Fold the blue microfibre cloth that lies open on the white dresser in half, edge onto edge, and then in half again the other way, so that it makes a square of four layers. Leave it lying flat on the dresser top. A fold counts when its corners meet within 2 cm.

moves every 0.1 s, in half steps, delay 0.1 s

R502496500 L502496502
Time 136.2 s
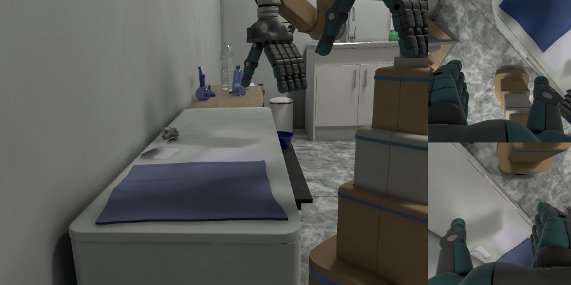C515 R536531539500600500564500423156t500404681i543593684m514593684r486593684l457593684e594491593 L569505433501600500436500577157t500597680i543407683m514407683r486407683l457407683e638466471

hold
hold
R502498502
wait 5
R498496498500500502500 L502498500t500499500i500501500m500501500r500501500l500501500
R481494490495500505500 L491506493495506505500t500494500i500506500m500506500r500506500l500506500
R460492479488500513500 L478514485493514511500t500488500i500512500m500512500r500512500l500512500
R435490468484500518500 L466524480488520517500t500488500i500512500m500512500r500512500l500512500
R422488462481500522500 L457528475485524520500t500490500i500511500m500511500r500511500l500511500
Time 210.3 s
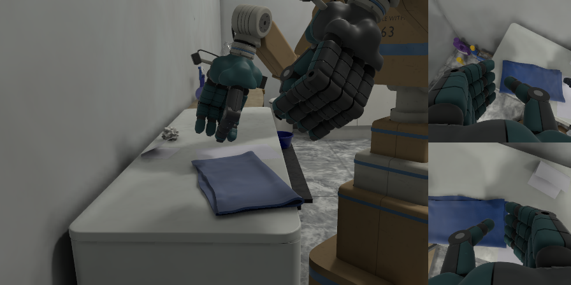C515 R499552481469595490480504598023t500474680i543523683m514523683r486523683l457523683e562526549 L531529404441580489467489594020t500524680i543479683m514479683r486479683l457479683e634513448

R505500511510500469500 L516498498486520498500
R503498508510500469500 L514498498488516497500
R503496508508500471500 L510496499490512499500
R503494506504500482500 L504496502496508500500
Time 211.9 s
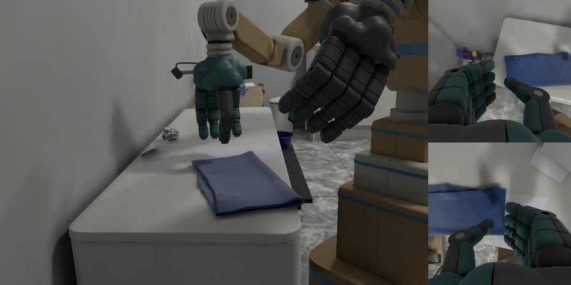C515 R500553482499600500483500599023t500474680i543523683m514523683r486523683l457523683e550510546 L534530402441580490485501599020t500524680i543479683m514479683r486479683l457479683e637514447

R504530497
R505546493
R505546493498498500500
R505536495
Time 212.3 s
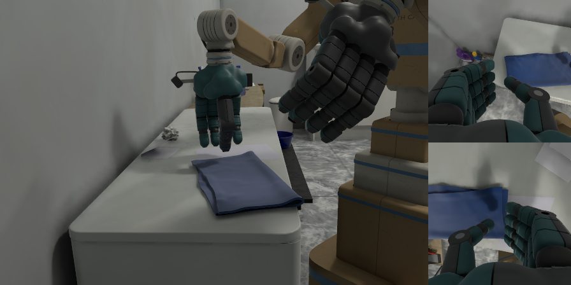C515 R500559481500600500483500599023t500474680i543523683m514523683r486523683l457523683e551511546 L534530402441580490485501599020t500524680i543479683m514479683r486479683l457479683e637514447

R504526500 L502496504
R503518504
R502510504
R502508504
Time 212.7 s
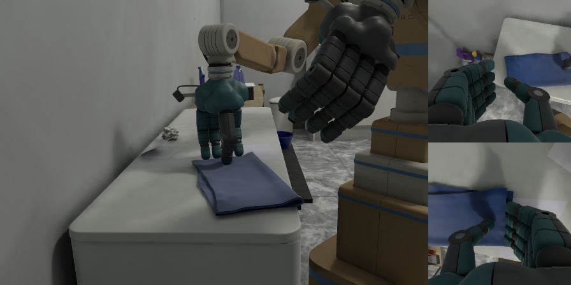C515 R501566480500600500482501598022t500474680i543523683m514523683r486523683l457523683e552512545 L534530402441580490485501599020t500524680i543479683m514479683r486479683l457479683e638514447

hold
R501504506t500504500i500495500m500495500r500495500l500495500
hold
hold
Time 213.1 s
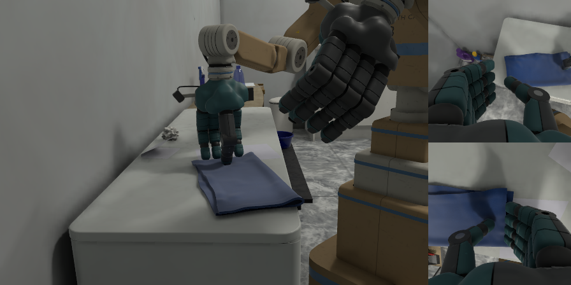C515 R501566480501600499482501598021t500475680i543522683m514522683r486522683l457522683e552512545 L534530402441580490485501599020t500524680i543479683m514479683r486479683l457479683e637514447

Rt500504500i500495500m500495500r500495500l500495500
hold
R503504506t500504500i500496500m500496500r500496500l500496500
Ri500496500m500496500r500496500l500496500
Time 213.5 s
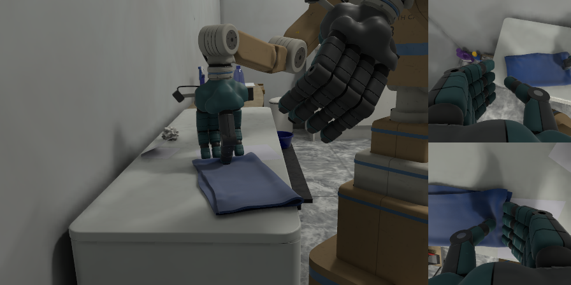C515 R500566480500600499482501598012t500478680i543516683m514516683r486516683l457516683e552512545 L534530402441580490485501599020t500524680i543479683m514479683r486479683l457479683e637514447

Rt500504500i500496500m500496500r500496500l500496500
Ri500496500m500496500r500496500l500496500
Rt500504500i500495500m500495500r500495500l500495500
Rt500499500i500495500m500495500r500495500l500495500
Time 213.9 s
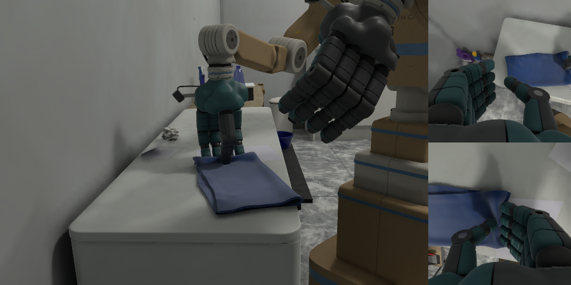C515 R501566479500600499482501598006t500480680i543512683m514512683r486512683l457512683e552512545 L534530402441580490485501599020t500524680i543479683m514479683r486479683l457479683e637514447

Ri500495500m500495500r500495500l500495500
Ri500495500m500495500r500495500l500495500
Ri500498500m500498500r500498500l500498500
Rt500510497i500497498m500497498r500497498l500497498
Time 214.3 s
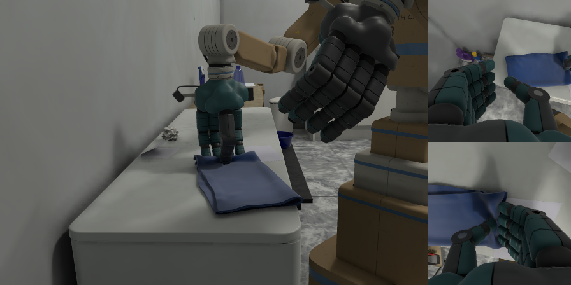C515 R500566480500600499482501598002t500479680i543507684m514507684r486507684l457507684e552512545 L534530402441580490485501599020t500524680i543479683m514479683r486479683l457479683e637514447

R503504504t500519492i500493496m500493496r500493496l500493496
Rt500526488i500490495m500490495r500490495l500490495
R503502506
hold
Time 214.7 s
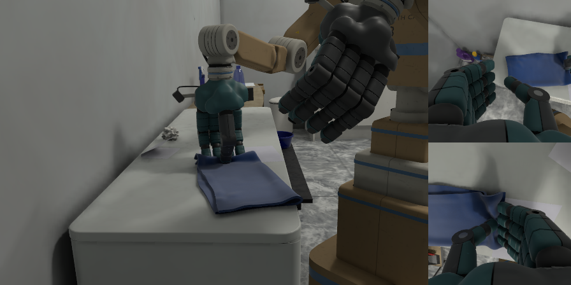C515 R500566480500600499482501598000t500482679i543506683m514506683r486506683l457506683e552512545 L534530402441580490485501599020t500524680i543479683m514479683r486479683l457479683e637514447

hold
R503504506
hold
hold
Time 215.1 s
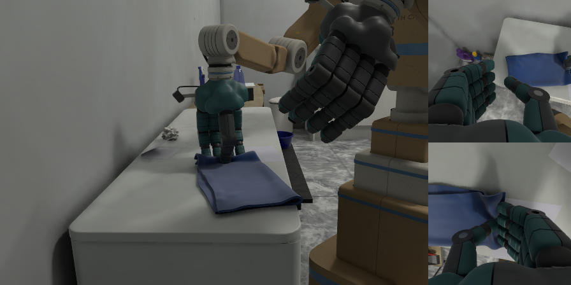C515 R501566480500600499482501598000t500483679i543506683m514506683r486506683l457506683e552512545 L534530402441580490485501599020t500524680i543479683m514479683r486479683l457479683e637514447

hold
hold
hold
hold
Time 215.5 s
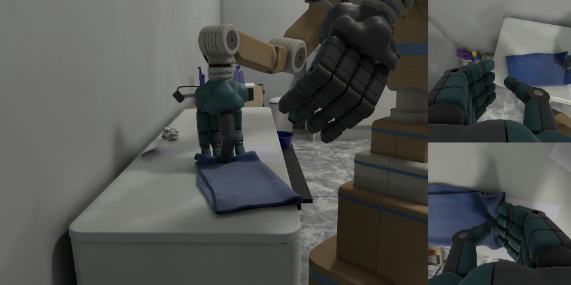C515 R501566480500600499482501598000t500483679i543506683m514506683r486506683l457506683e552512545 L534530402441580490485501599020t500524680i543479683m514479683r486479683l457479683e637514447

hold
hold
hold
R501488508
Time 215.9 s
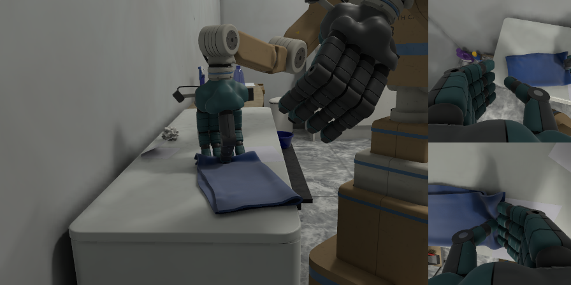C515 R501566480500600499482501598000t500483679i543506683m514506683r486506683l457506683e552512545 L534530402441580490485501599020t500524680i543479683m514479683r486479683l457479683e637514447

R499470510496500500500
R494448515492500499500
R489434523490500499500
R482432536486498498500
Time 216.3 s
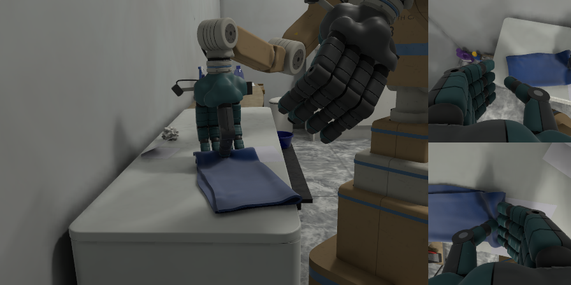C515 R499559482501600496482505598000t500483679i543506683m514506683r486506683l457506683e549513549 L534530402441580490485501599020t500524680i543479683m514479683r486479683l457479683e637514447

R474442547484496496500
R467456554482494496500
R467470552484494496500
R474480545488496497500
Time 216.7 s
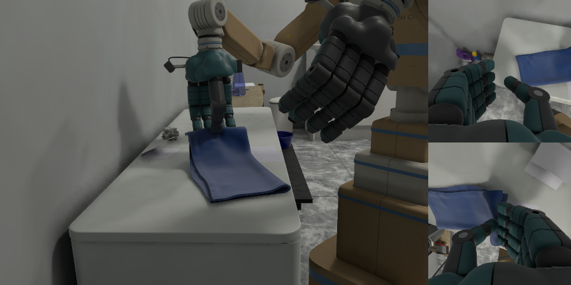C515 R494549491502599484479516596000t500483679i543506683m514506683r486506683l457505683e542515562 L534530402441580490485501599020t500524680i543479683m514479683r486479683l457479683e638514446

R482486532492496499500
R492490517496498500500
hold
hold
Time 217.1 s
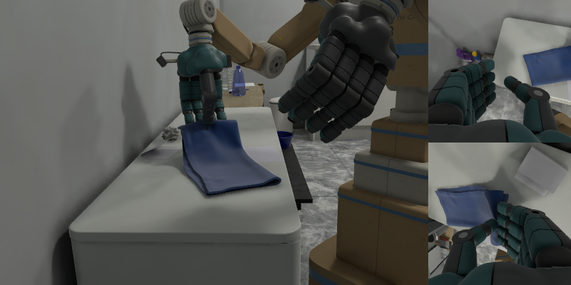C515 R490547496503598479477521595000t500483679i543505683m514506683r486506683l457505683e540516566 L534530403441580490485501599020t500524680i543479683m514479683r486479683l457479683e638514447

hold
hold
R508494485
R513492463498498502500
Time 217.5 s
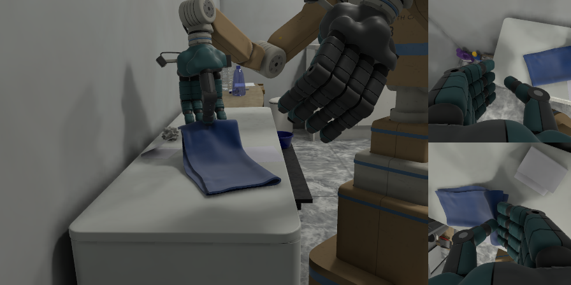C515 R490547496504598479477521595000t500483679i543505683m514506683r486506683l457505683e540516566 L534530403441580490485501599020t500524680i543479683m514479683r486479683l457479683e637514447

R519490440498498504500
R525488426499498506500
R528488419497498506500
R528490415494498503500
